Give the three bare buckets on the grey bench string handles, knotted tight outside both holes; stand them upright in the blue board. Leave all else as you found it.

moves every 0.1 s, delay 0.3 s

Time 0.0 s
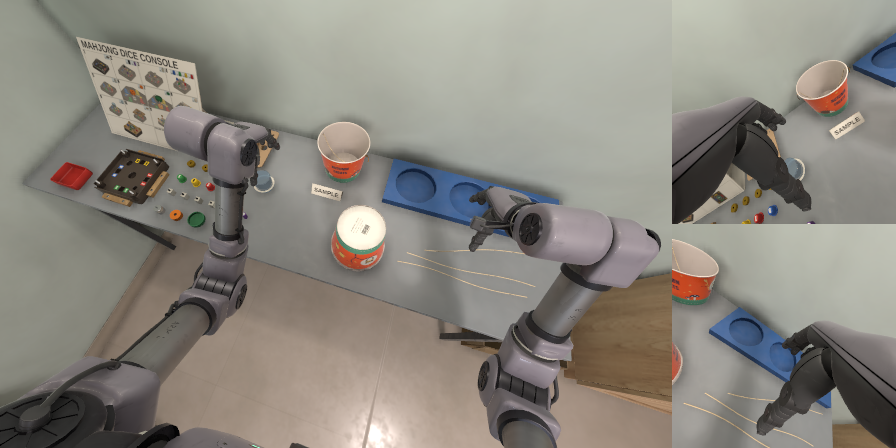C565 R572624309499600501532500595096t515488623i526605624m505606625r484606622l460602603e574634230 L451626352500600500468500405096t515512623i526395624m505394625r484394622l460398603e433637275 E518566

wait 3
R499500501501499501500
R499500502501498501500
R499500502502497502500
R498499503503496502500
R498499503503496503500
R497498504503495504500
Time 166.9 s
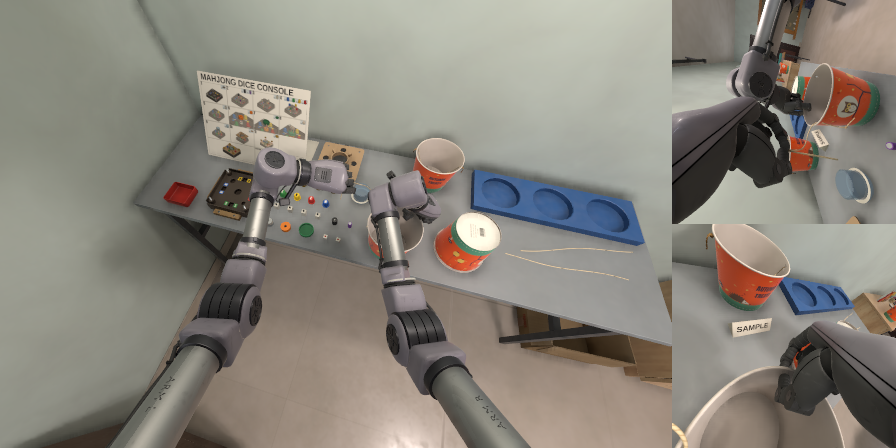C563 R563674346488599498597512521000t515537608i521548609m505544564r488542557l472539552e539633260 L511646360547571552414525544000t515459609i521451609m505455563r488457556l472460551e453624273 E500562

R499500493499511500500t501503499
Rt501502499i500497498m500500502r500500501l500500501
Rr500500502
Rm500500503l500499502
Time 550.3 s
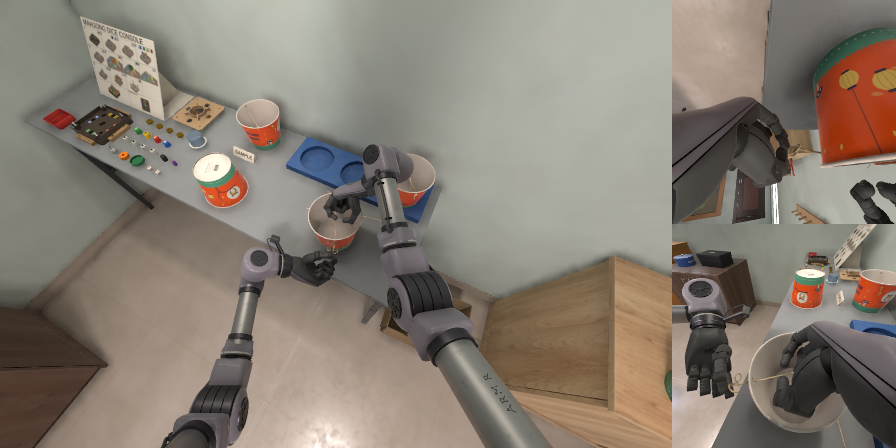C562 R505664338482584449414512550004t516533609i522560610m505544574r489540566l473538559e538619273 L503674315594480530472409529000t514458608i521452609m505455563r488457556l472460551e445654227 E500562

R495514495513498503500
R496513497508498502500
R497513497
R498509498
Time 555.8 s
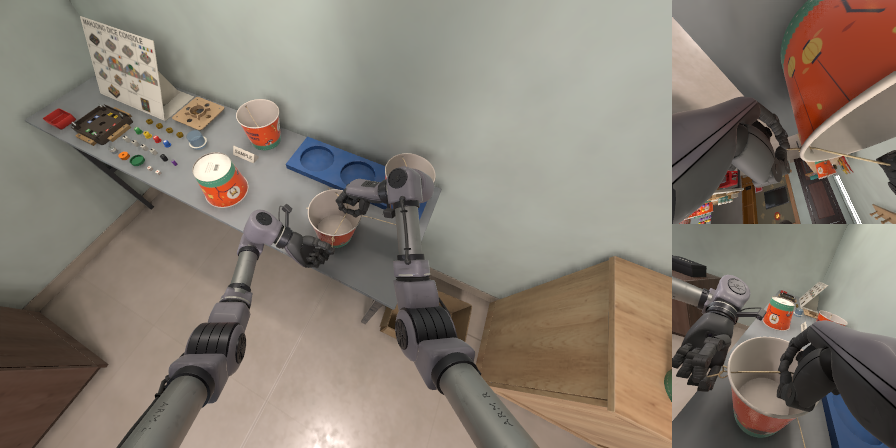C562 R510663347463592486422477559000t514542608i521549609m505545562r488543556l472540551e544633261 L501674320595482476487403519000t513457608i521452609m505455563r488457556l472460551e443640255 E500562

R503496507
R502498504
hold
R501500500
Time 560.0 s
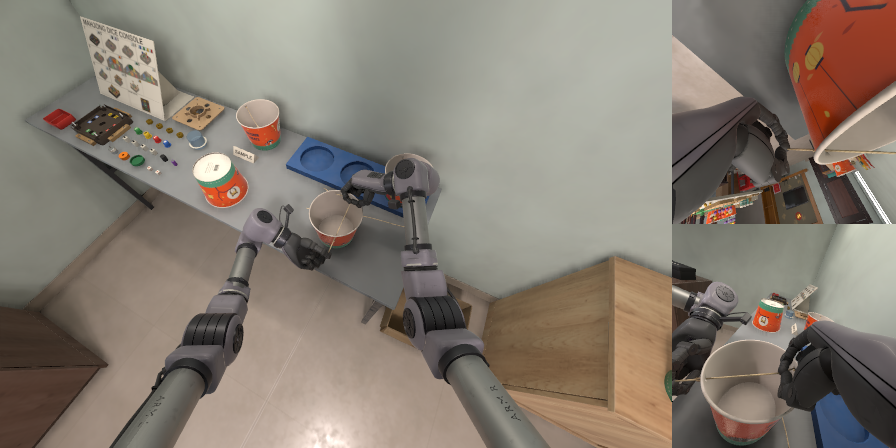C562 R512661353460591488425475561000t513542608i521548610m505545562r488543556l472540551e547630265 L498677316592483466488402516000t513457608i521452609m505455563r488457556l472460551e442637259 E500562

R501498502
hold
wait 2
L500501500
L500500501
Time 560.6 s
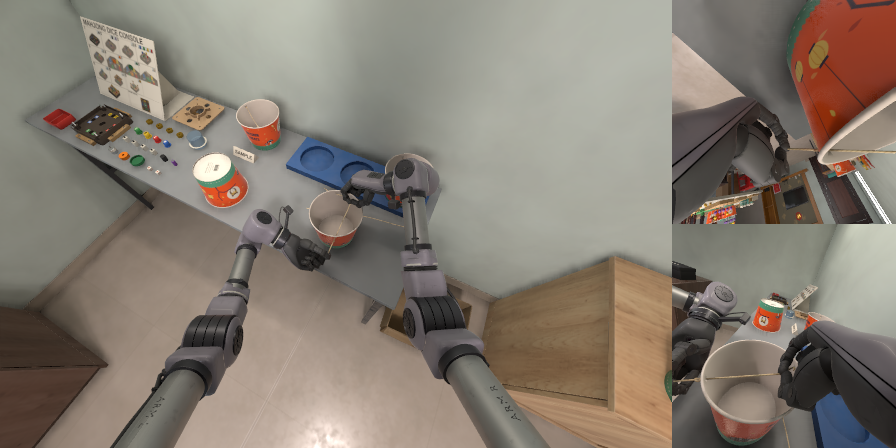C562 R512661353460591488425475561000t513542608i521548610m505545562r488543556l472540551e547630265 L498677316592483466488402516000t513457608i521453609m505455563r488457556l472460551e442638258 E500562

L500500501
Lt504496497i500503497m500500503r500501502l500501502
L500500500t503504500i500494500m500501506r500501505l500501504
Lt502510501i501488501m500501510r500502509l501503506
Lt502511502i501487501m500501508r500502508l500502507
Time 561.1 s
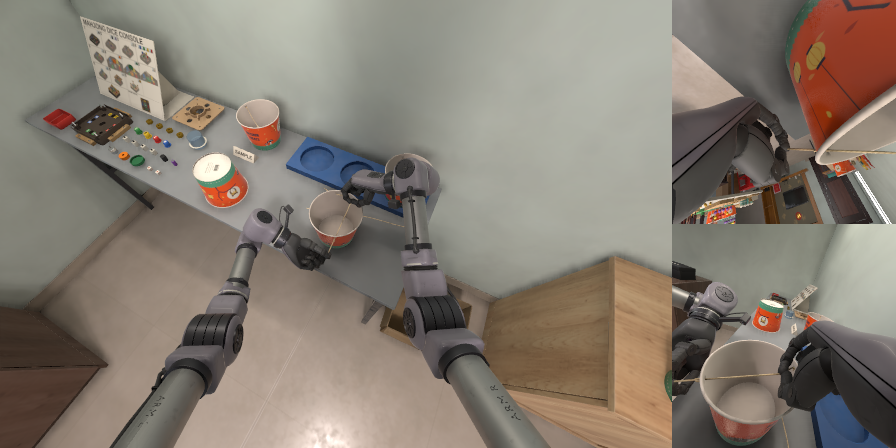C562 R512661353460591488425475561000t513542608i521548610m505545562r488543556l472540551e547630266 L498677316592483466488402516000t513457608i521453609m505455563r488457556l472460551e442637259 E500562

Lt501508500i501489501m500500506r500501505
Lt501503500i501491501r500500502
Rt503507496 Lr500500501
Ri499493495
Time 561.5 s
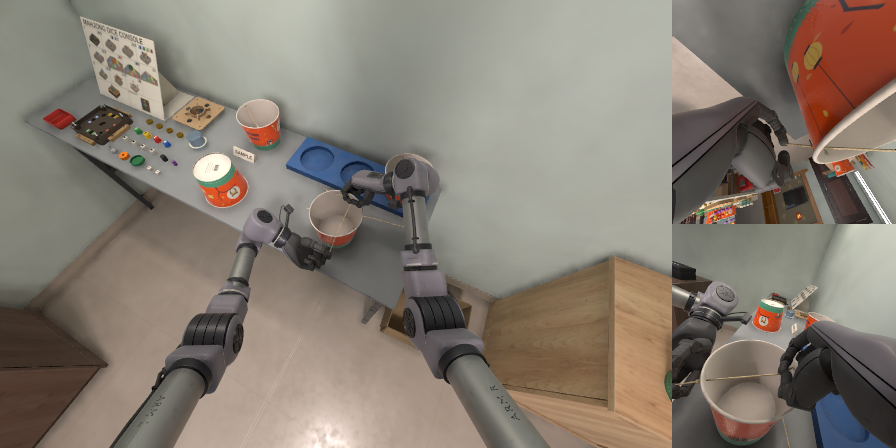C562 R512661353460591488425475561000t513542608i521548610m505545562r488543556l472540551e547630265 L498676316592483466488402516003t515467609i522442609m505457573r489460565l473463559e442637259 E500562

Li500495502
Li500496502
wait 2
R502497503 L496503498i500497501
R502497504 L493504498i500498501
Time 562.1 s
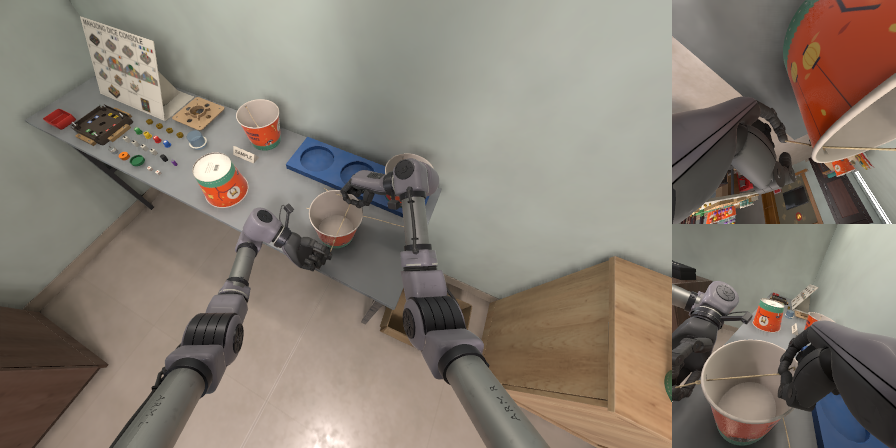C562 R512661352460591488425475561000t513542608i521548610m505545562r488543556l472540551e547630265 L498676317592483466488402516005t516468609i522438609m505456574r489460566l473462560e442637259 E500562

R503496505 L489504498
R504494507t503508496 L486505497
R503495506 L487504498i500499501
L492501501i500502500
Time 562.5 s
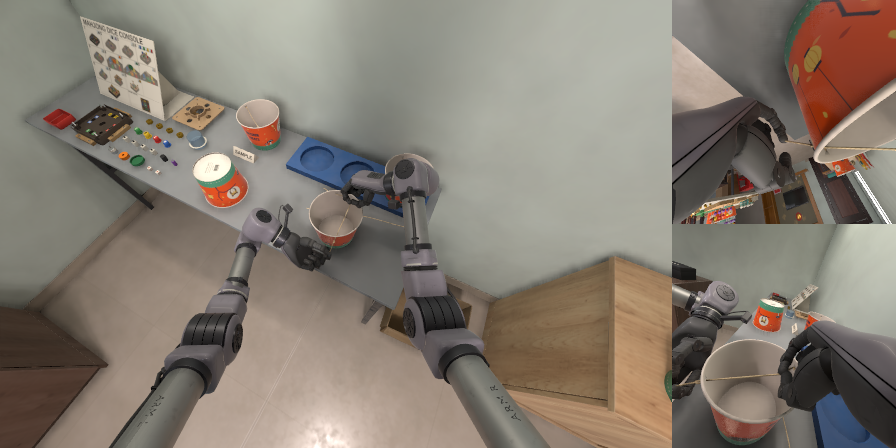C562 R512661353460591488425475561000t513542608i521548610m505545562r488543556l472540551e547630266 L497676317592483466488402516005t516468609i522439609m505456574r489460566l473462560e442637259 E500562

R500501500500503500500 L493498503497499502500i500503499
R499503499499506499500 L490494506493498504500
R497506498498511498500 L483489511487496507500
R495509498498516498500 L476484515482494509500
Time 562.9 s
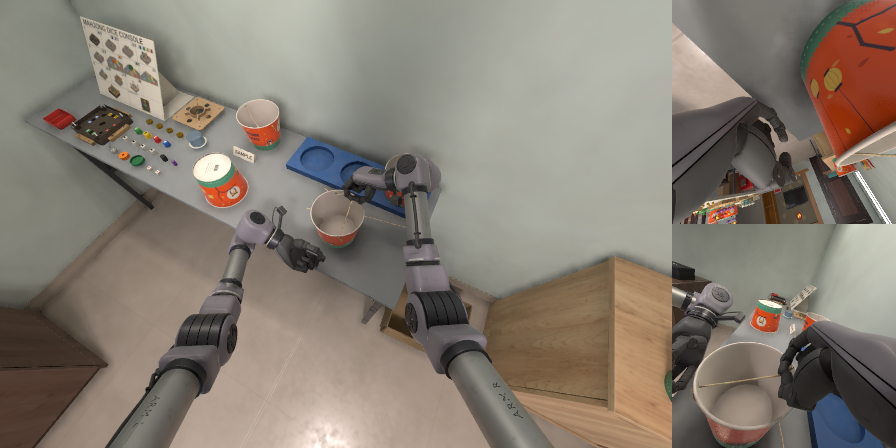C562 R513660355460591489425475561000t513543608i521548609m505545562r488543556l472540551e548628267 L492678316593483466488402517005t516468609i522438611m505456574r489460566l473462560e439637259 E500562

R494510498498519498500 L472481518479493511500
R495511497498519497500 L471480519476492512500
R494511497497517497500 L474479519475490512500
R493511498497513497500 L479480517475486511500
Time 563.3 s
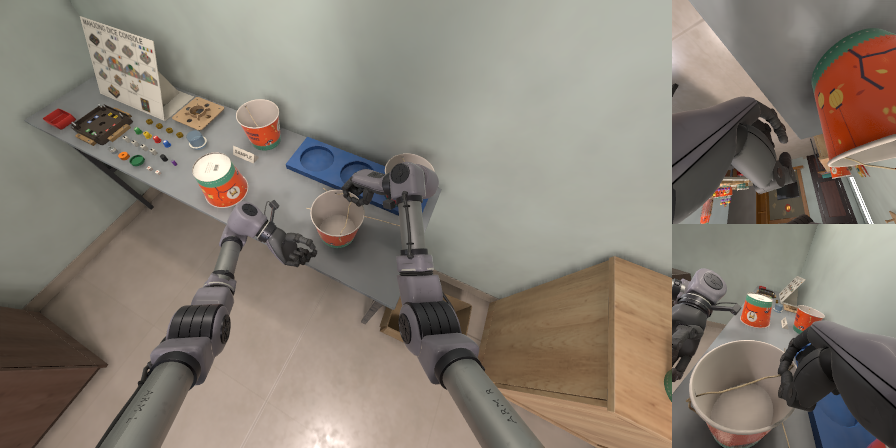C562 R512663354460592494437478575000t513543608i521548609m505545562r488543556l472540551e542634260 L485673321596488476497407536005t516468609i522440610m505456574r489460566l473462560e434630266 E500562

R493513499497507497500 L487481513475481512500
R492516499496502496500 L492480511475476513500
R491515500496499497500 L496480509475474513500
R491513500496498498500 L498481509476475512500
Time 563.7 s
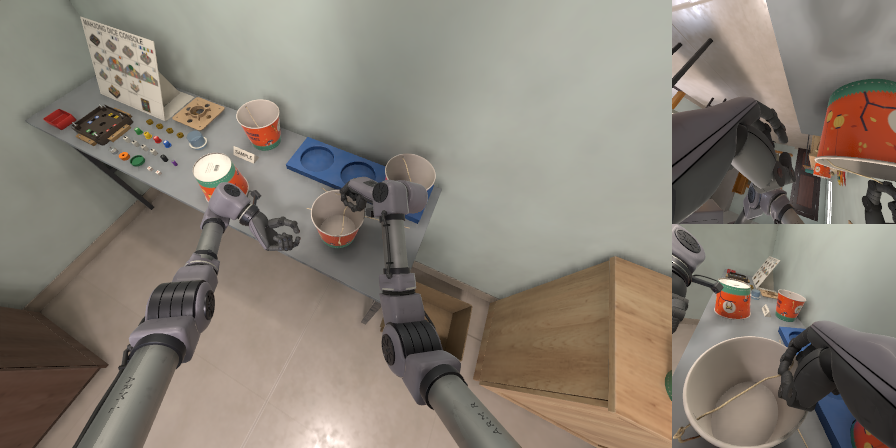C562 R510667353463593498455484588000t513543608i521548609m505545562r488543556l472540551e535637254 L475665330600500496502426568005t516468609i522440610m505456574r489460566l473462560e430624271 E500562

R494510500498498498500 L499486507482481508500
R496508500498498498500 L500491505488488505500
Rt503503498i500498497m500500503r500499502l500499501 L499494503491491504500
Rt503495500i501506499m500499506r500499505l500499504 L500493504491490503500
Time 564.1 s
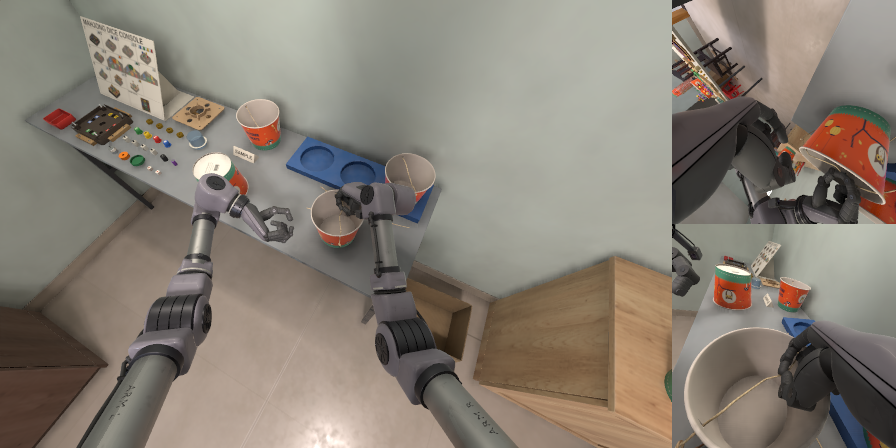C562 R507673353466594493454490588000t513543608i521548609m505545562r488543556l472540551e534635256 L473658335595520525488450586005t516468609i522440610m505456574r489460566l473462560e428629266 E500562

Rt502490500i501512500m500499510r500499507l501498508 L500489507485483505500
Rt502489501i501512501m500499509r500500507 L500484509478477507500
Rt501492501i501509501r500499505 L500482510475475508500
Rt500497500i500503500r500499504l500500502 L500482511476475507500
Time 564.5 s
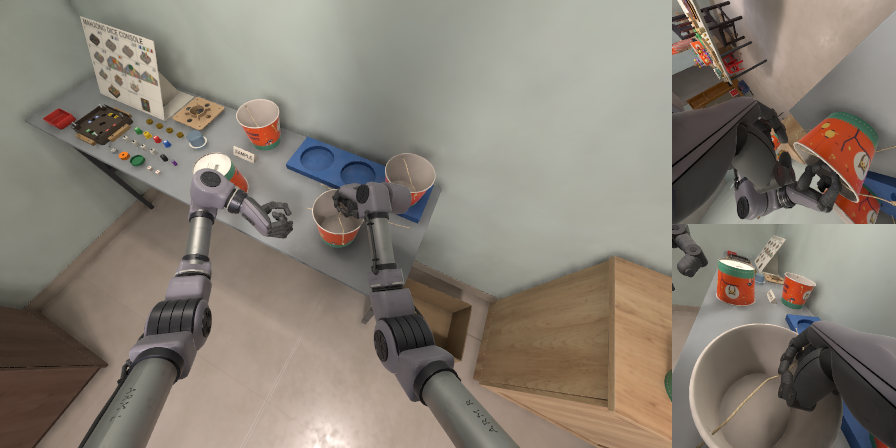C562 R506675353468594491452492587000t514541608i521551609m505544567r488542559l473539553e533634257 L472655338586534538474465590005t516468609i522440610m505456574r489460566l473462560e428631264 E500562

L501486509481480506500
Ri500499500 L501491506487487504500
R501498500 L501494504490490502500
R501494500 L501495504490490502500
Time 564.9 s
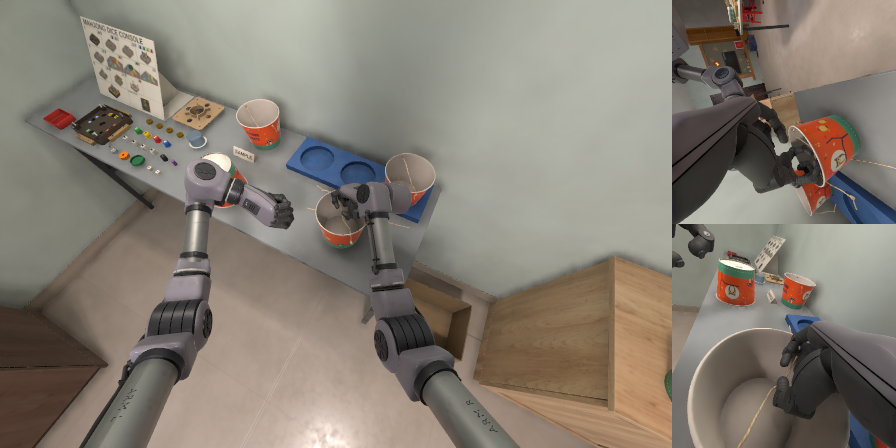C562 R506675353468594491452492587006t516532609i522562610m505543574r489541565l473538559e533634257 L471649342567556549447489584005t516468609i522440610m505456574r489460566l473462560e428630265 E500562

R503488500 L502492506485485503500
R505484500 L502489509480480504500
R509479497502500501500 L502489509480480504500
R513476493503499501500 L502492507484483503500
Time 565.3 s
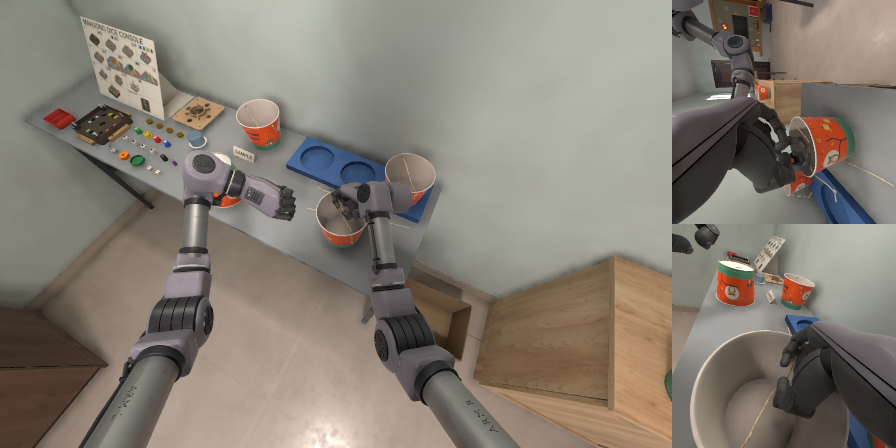C562 R506673353468594491452492587005t515532608i522561609m505543574r489540566l473538559e533634257 L471646345553569549432501573005t516468609i522440610m505456574r489460566l473462560e429629266 E500562

R519475486504497501500 L501496503491490502500
R523474483504497501500 L500499501
R524473480505497501500
R524472480505496501500 L500500500500500500500
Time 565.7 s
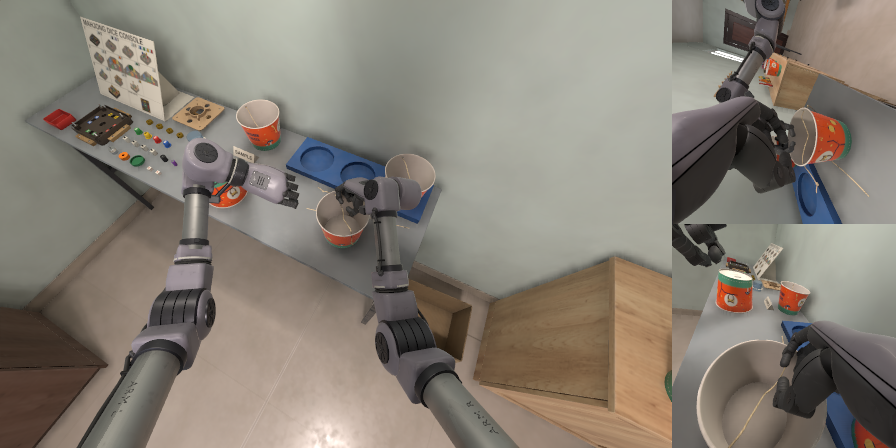C562 R509665352467594494452489587005t515532608i522561609m505543574r489540566l473538559e534635256 L472643347538582542416513552005t516468609i522440610m505456574r489460566l473462560e431626269 E500562

R523473481505496501500
R522475483505496501500
R516481487
R510489492502498500500
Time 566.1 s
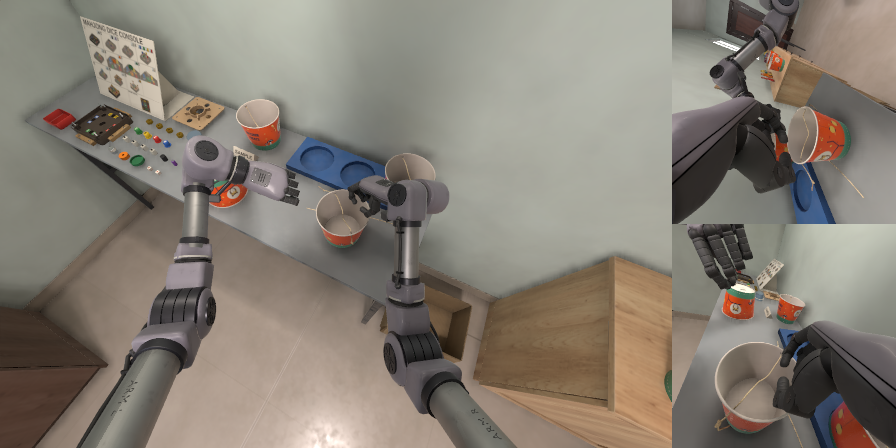C562 R519654344467594499448482584005t515532608i522561609m505543574r489540566l473538559e539640251 L471642348536584541414514549005t516468609i522440610m505456574r489460566l473462560e431626269 E500562

R504495497
hold
hold
hold
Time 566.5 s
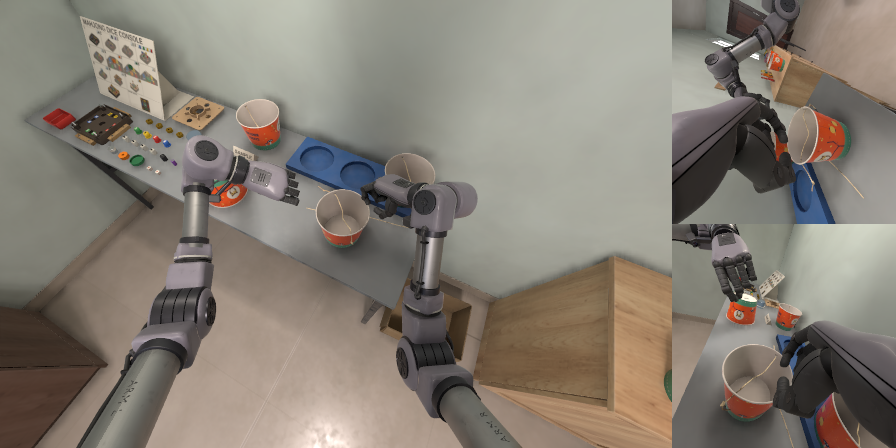C562 R526646339466594503445477580005t515532608i522561609m505543574r489540566l473538559e545643249 L472642348537584541414514549005t516468609i522440610m505456574r489460566l473462560e431626269 E500562

R497504503500497500500
R493509506502493499500
R488515511504487498500
R482522514505482497500
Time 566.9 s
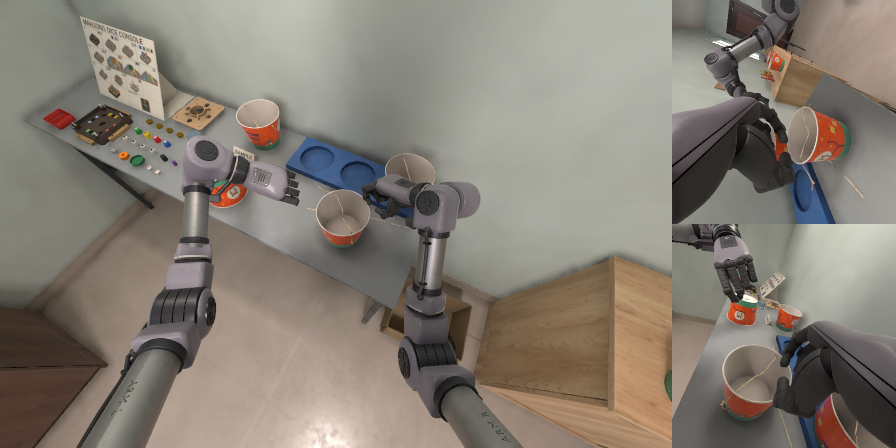C562 R526645339466594503444477580005t515532608i522561609m505543574r489540566l473538559e546643249 L472642348536584541414513549005t516468609i522440610m505456574r489460566l473462560e431626269 E500562

R479526518505478496500
R477528519506476495500
R478528519507476495500
R478528518507477496500
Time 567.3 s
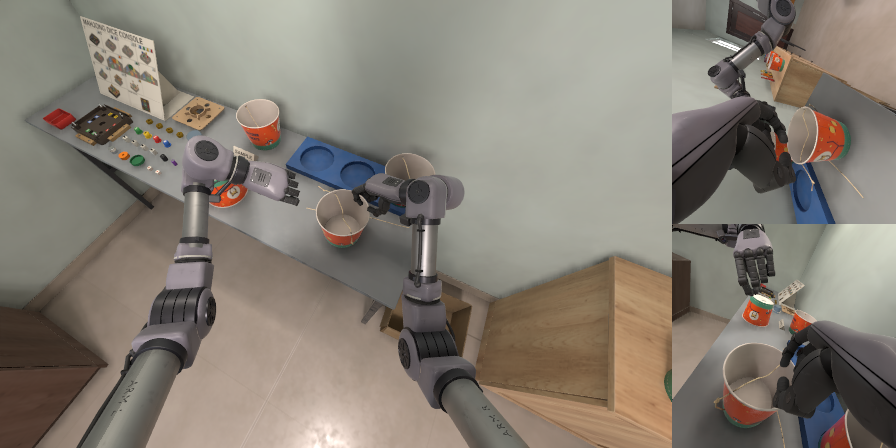C562 R519655345470595501425476561005t515532608i522561609m505543574r489540566l473538559e545638255 L472642348536584541414513549005t516468609i522440610m505456574r489460566l473462560e431626269 E500562

R481525516505481496500
R483524513504484497500
R489521507503490498500
R494519502
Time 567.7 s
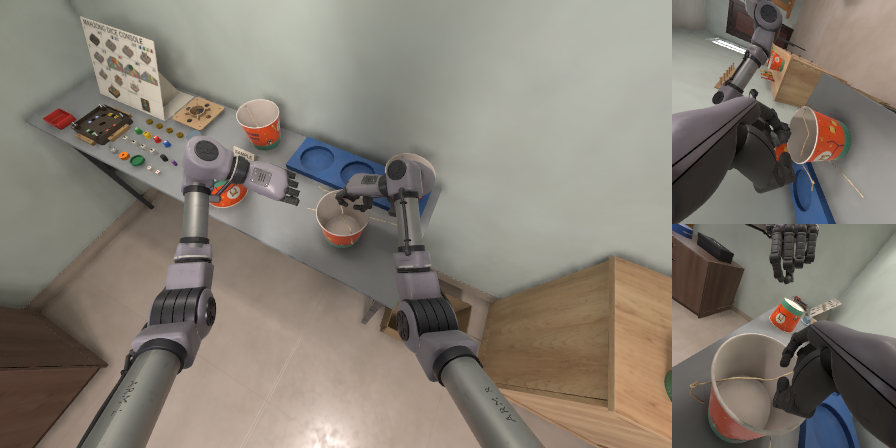C562 R512665351475597500409477534005t515532608i522561609m505543574r489540566l473538559e544630265 L472642348536584541414513549005t516468609i522440610m505456574r489460566l473462560e431626269 E500562

R496517500
R497514499
R498510500
R499506500
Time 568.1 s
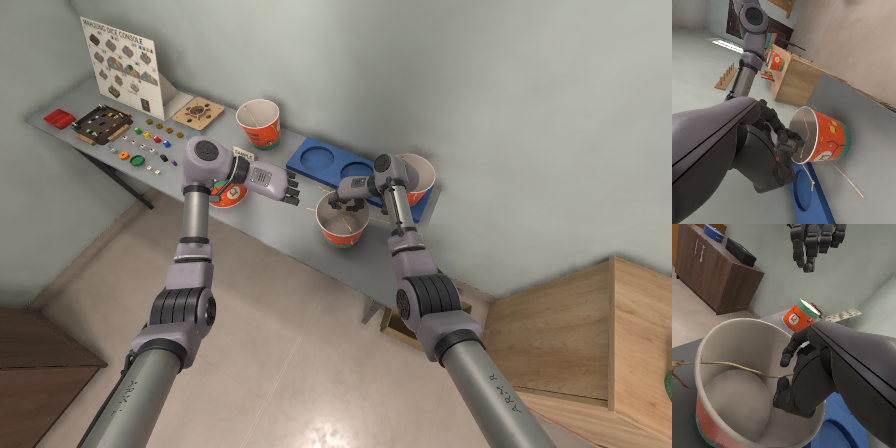C562 R507674354477597500405478522005t515532608i522561609m505543574r489540566l473538559e543620273 L472643348536584541414513549005t516468609i522440610m505456574r489460566l473462560e431626269 E500562

R499503500
hold
hold
hold
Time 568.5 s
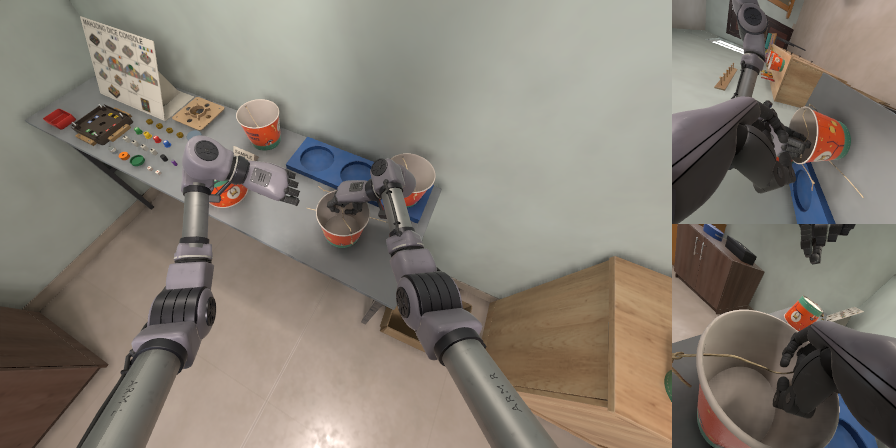C562 R506677354477597500405478523005t515532608i522561609m505543574r489540566l473538559e543619273 L472642348536584541414513549005t516468609i522440610m505456574r489460566l473462560e431626269 E500562

Rt500503500i499497500
Rt500505500i499495500
hold
Rt500503500i499495500
Rt500503500i499495500
Ri499495500
